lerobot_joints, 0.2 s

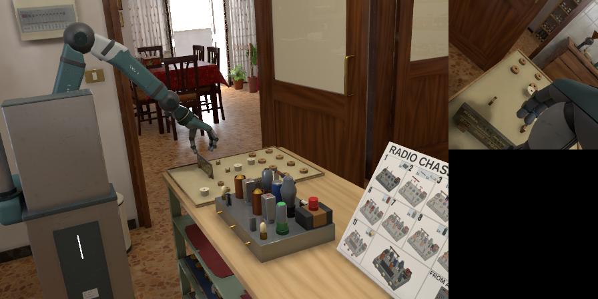R joints 90 15 124 4 0, 76 -498 925, 0 0 -100, 0 -100 0, 45, tips 15 17 125, 21 76 126, 4 77 125. Torso joints 575. Base. Camera -1366 -42 1422, 89 -33 -32, -38 -92 -8
{"j1.pos": 89.9, "j2.pos": 14.9, "j3.pos": 124.2, "j4.pos": 3.9, "j5.pos": 0.2, "grip.pos": 47, "thumb_x.pos": 15.4, "thumb_y.pos": 16.8, "thumb_z.pos": 124.9, "index_x.pos": 21.2, "index_y.pos": 76.0, "index_z.pos": 125.6, "middle_x.pos": 4.2, "middle_y.pos": 77.2, "middle_z.pos": 125.5, "t1.pos": 574.9, "forward.pos": 0.0, "left.pos": 0.0, "turn_left.pos": 0.0}

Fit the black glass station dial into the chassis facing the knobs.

{"j1.pos": 89.7, "j2.pos": 16.4, "j3.pos": 124.6, "j4.pos": 1.8, "j5.pos": 0.3, "grip.pos": 29, "thumb_x.pos": 15.4, "thumb_y.pos": 25.8, "thumb_z.pos": 124.9, "index_x.pos": 21.2, "index_y.pos": 67.9, "index_z.pos": 125.5, "middle_x.pos": 4.2, "middle_y.pos": 69.1, "middle_z.pos": 125.5, "t1.pos": 574.9, "forward.pos": 0.0, "left.pos": 0.0, "turn_left.pos": 0.0}
